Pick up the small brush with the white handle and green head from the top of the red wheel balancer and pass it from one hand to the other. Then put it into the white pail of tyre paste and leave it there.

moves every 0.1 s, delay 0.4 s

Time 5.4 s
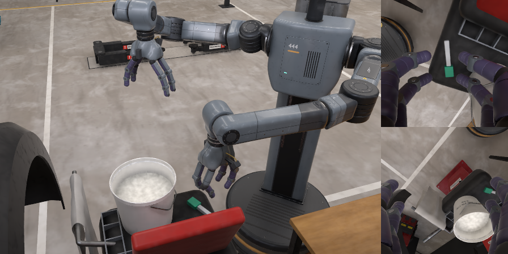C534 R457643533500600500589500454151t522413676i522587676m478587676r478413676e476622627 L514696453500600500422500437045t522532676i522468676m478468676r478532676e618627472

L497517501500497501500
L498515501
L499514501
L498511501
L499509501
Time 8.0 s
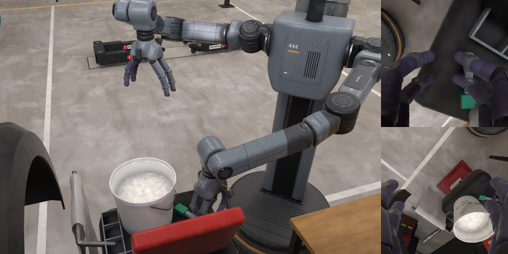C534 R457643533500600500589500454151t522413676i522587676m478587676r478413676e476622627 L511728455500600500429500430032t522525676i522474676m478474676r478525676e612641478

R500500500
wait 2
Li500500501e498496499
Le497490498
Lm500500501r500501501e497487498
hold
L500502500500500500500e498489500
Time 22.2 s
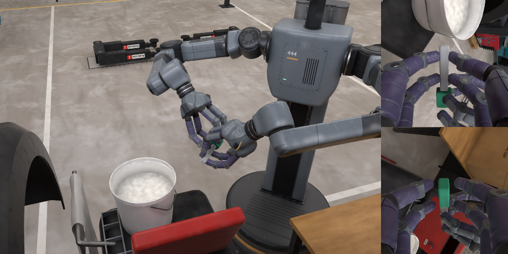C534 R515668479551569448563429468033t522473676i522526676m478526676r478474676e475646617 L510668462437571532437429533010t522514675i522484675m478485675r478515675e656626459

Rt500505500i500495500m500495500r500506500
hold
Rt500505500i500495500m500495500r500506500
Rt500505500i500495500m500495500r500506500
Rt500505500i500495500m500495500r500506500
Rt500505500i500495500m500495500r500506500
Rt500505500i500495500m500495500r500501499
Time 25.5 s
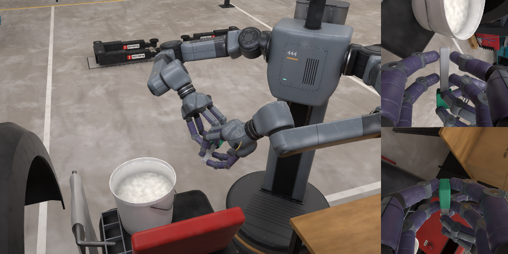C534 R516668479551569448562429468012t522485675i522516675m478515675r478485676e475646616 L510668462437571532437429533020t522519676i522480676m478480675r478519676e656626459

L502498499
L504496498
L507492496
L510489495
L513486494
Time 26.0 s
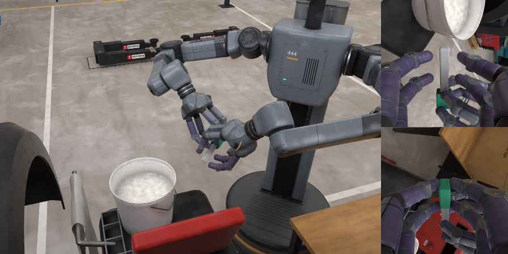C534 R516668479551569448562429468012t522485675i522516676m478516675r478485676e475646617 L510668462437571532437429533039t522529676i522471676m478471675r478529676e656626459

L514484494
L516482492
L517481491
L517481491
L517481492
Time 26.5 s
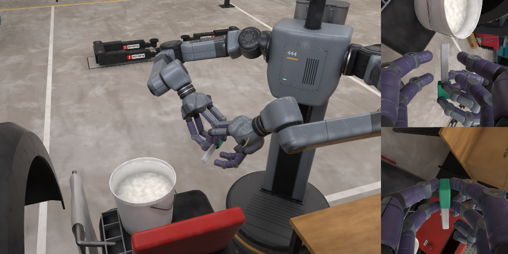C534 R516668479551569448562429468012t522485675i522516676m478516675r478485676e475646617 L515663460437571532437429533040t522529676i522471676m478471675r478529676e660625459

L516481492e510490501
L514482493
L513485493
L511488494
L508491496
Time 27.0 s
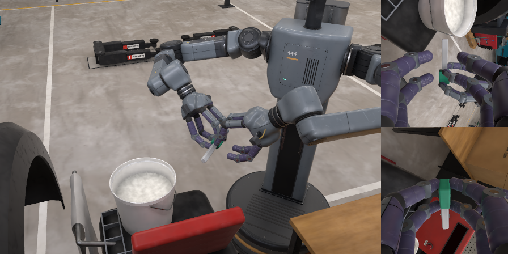C534 R516668479551569448562429468012t522485675i522516676m478516675r478485676e475646617 L525651454437571532437429533040t522529676i522471676m478471675r478529676e668620459

L505495497
L502498499
hold
hold
hold
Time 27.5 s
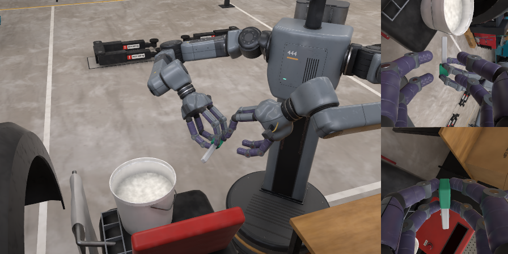C534 R516668479551569448562429468012t522485675i522516676m478516675r478485676e475646617 L530645452437571532437429533040t522529676i522471676m478471675r478529676e672619460

R498499500
R495498499501500501500
R490498498502500503500
R486498497502500504500
R482497496503500505500
R479496495504500505500r500518493
R476496493504499506500t500513494i500480491m500480491r500519492
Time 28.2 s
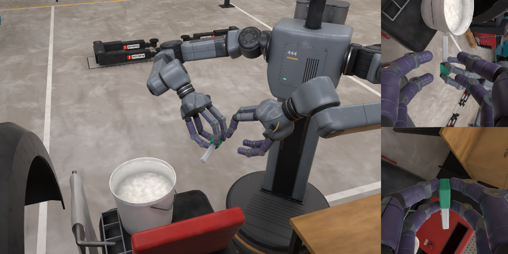C534 R514668479550570449563430467012t522485675i522516676m478516675r478485676e475646615 L530645452437571532437429533040t522529676i522471676m478471675r478529676e672618460

R473497492505499508500t500512495i500481492m500481492r500518493
R472497491506500509500t500514494i500478490m500479490r500521491
R471496490505500509500t500516493i500476489m500476489r500524490
R469497489505500509500t500518492i500474487m500474487r500526488 L501499500
R469498489506500510500
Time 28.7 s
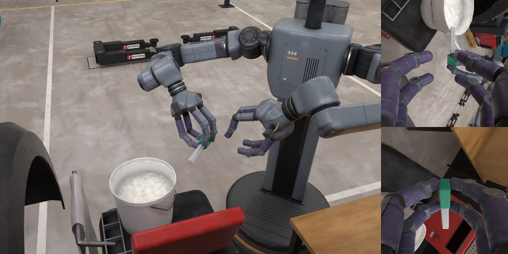C534 R503667476544577454570439464012t522485675i522516675m478516675r478485676e474647606 L530645452437571532437429533040t522529676i522471676m478471675r478529676e672618460

R469499488507500510500
R470500487506500510500
R472501487506500511500
R474501488506500511500
R477502488506500510500
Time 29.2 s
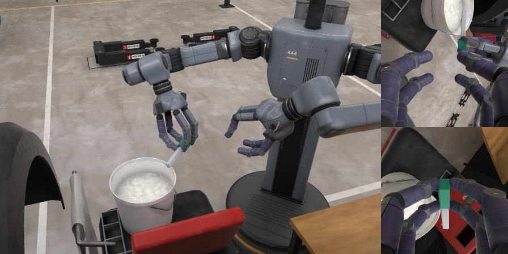C534 R485666471530588464579455458012t522485675i522516675m478515675r478485676e474645592 L530645452437571532437429533040t522529676i522471676m478471675r478529676e672618460

R479504488506500510500
R481506489505499510500
R483507490505499509500
R487507492505500508500
R490508493504500508500
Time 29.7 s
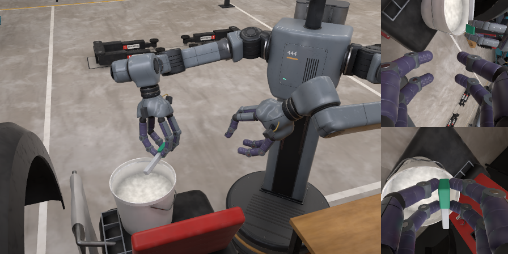C534 R470667465515596475586475455012t522485675i522516675m478515675r478485676e476641578 L530645452437571532437429533040t522529676i522471676m478471675r478529676e672618460

R492509494503500507500
R493508496503500506500t500516493i500478490m500478490r500522490
R496508497502500505500t500514494i500480491m500480491r500520492
R497508498501500503500t500512494i500482492m500482492r500518492
R498507499501500502500
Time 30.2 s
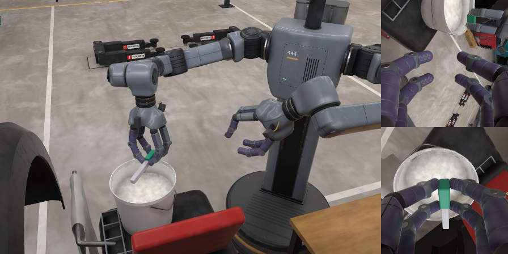C534 R462671460500599484589492454012t522485675i522516675m478515675r478485676e478638570 L530645452437571532437429533040t522529676i522471676m478471675r478529676e672618460

R500506500
R500504500
R500502500
hold
hold
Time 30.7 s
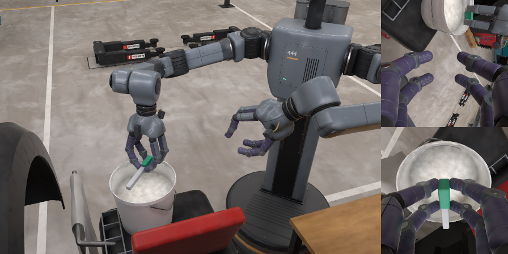C534 R459676459494599488589499454012t522484675i522515675m478515675r478485676e478638568 L530645452437571532437429533040t522529676i522471676m478471675r478529676e672618460

hold
R500501501
R500503501
R500505501
R501507500
R501509500
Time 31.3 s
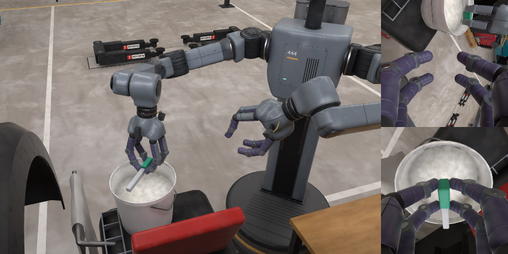C534 R459677459494599488589500454012t522484675i522515675m478515675r478485676e478638568 L530645452437571532437429533040t522529676i522471676m478471675r478529676e672618460

R500510500
R500511501
R500512501
R500513501
R500514500
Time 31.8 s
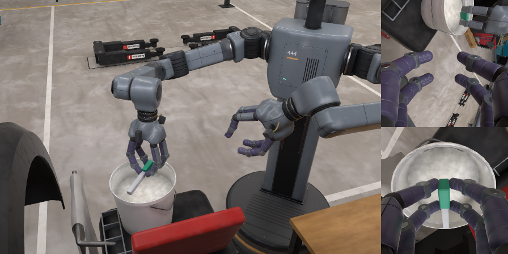C534 R460681459494599488589500454012t522484675i522515675m478515675r478485676e478640569 L530645452437571532437429533040t522529676i522471676m478471675r478529676e672618460

R501514500
R501513501
R500512501
R500511501
R501510501
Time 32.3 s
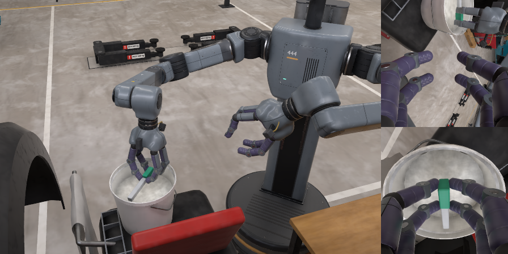C534 R460689459494599488589500454012t522484675i522515675m478515675r478485676e478643571 L530645452437571532437429533040t522529676i522471676m478471675r478529676e672618460

R501508500
R500506500
R500503500
hold
hold
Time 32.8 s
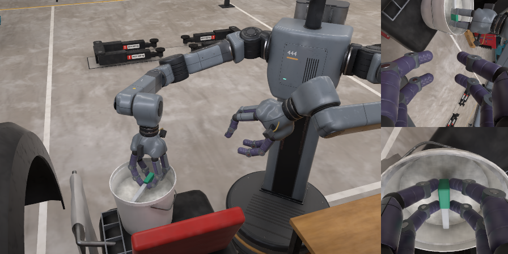C534 R460695460494599488589500454012t522484675i522515675m478515675r478485676e478645572 L530645452437571532437429533040t522529676i522471676m478471675r478529676e672618460

Rt500507498i500491497m500491497r500509497
Rt500501500i500499500m500499500r500501500
R500500500t500498500i500501500m500501500r500499500
Rt500498500i500502500m500502500r500498500
Rt500497499i500503499m500503499r500497499
Rt500492500i500508500m500508500r500490500
Rt500493500i500508500m500508500r500491500
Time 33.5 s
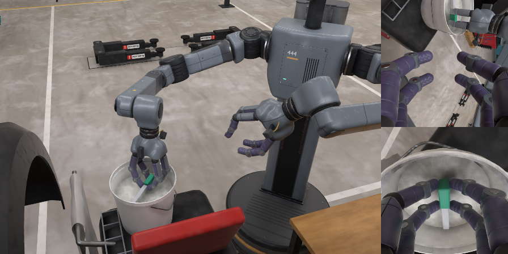C534 R460696460494599488589500454015t522483676i522517676m478517676r478484676e478645572 L530645452437571532437429533040t522529676i522471676m478471675r478529676e672618460

hold
hold
hold
hold
hold
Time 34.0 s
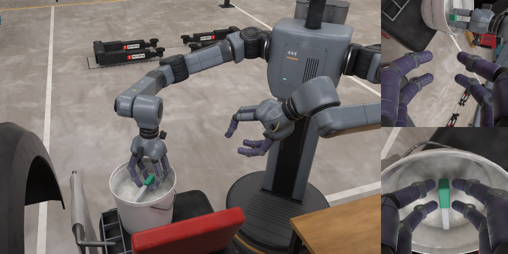C534 R460696460494599488589500454031t522474676i522524675m478525676r478475676e478645572 L530645452437571532437429533040t522529676i522471676m478471675r478529676e672618460

R500498500
R500495501
R500490501
R500486500
R501482500
R501479500
R500475500
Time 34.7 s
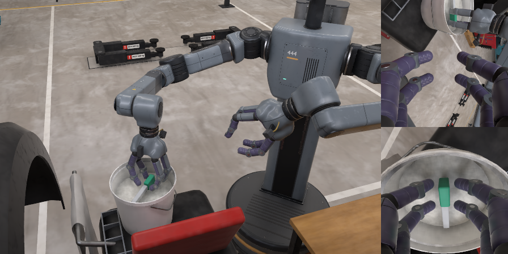C534 R460693460494599488589500454033t522474676i522526675m478526676r478473676e478645572 L530645452437571532437429533040t522529676i522471676m478471675r478529676e672618460

R501473501
R501471502
R501470503t500495501i500505501m500505501r500496500
R501470505t500487501i500514501m500513501r500487500
R501470506t500480500i500520500m500520500r500480500
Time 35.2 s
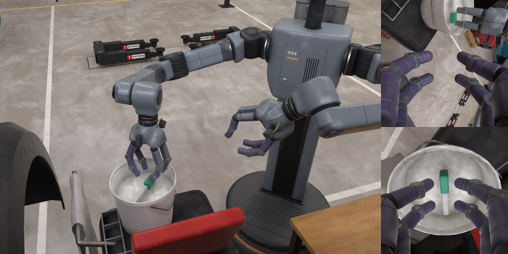C534 R460681460494599487589499454033t522474676i522526675m478526676r478473676e478640570 L530645452437571532437429533040t522529676i522471676m478471675r478529676e672618460

R501471508
R502473510
R503475512
R504477514
R504480515
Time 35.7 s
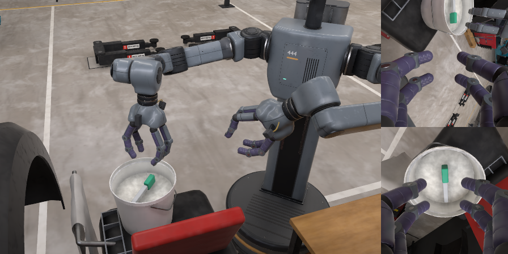C534 R460665463494599488589499454069t522455676i522543676m478544676r478456676e477635570 L530645452437571532437429533040t522529676i522471676m478471675r478529676e672618460

R504482516
R503486517
R504488517
R504491515e496494513
R503493513e496491513
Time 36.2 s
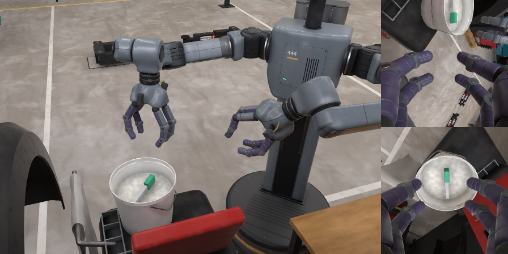C534 R462653470494599487589500454074t522453676i522547676m478547676r478453676e476631575 L530645452437571532437429533040t522529676i522471676m478471675r478529676e672618460

R502495509e497494508
R502497505e499497504
R501499503
hold
hold
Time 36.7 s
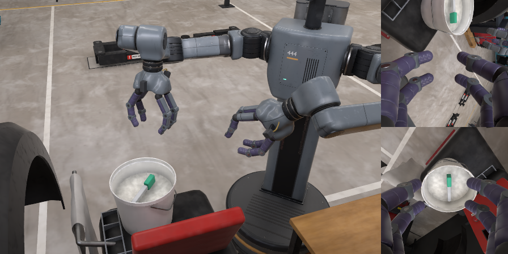C534 R464648478494599487589500454074t522453676i522547676m478547676r478453676e474629582 L530645452437571532437429533040t522529676i522471676m478471675r478529676e672618460

hold
hold
hold
hold
hold
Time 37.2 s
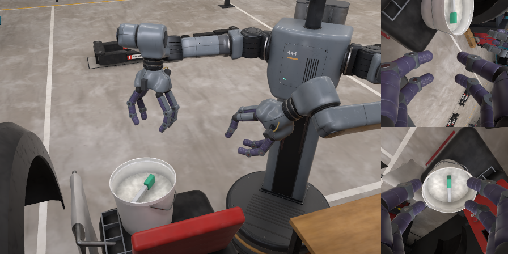C534 R464648479494599488589499454074t522453676i522547676m478547676r478453676e474628582 L530645452437571532437429533040t522529676i522471676m478471675r478529676e672618460

hold
hold
hold
hold
hold
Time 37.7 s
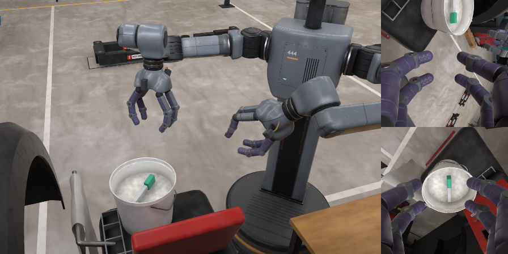C534 R464648478494599488589499454074t522453676i522547676m478547676r478453676e474628582 L530645452437571532437429533040t522529676i522471676m478471675r478529676e672618460

done
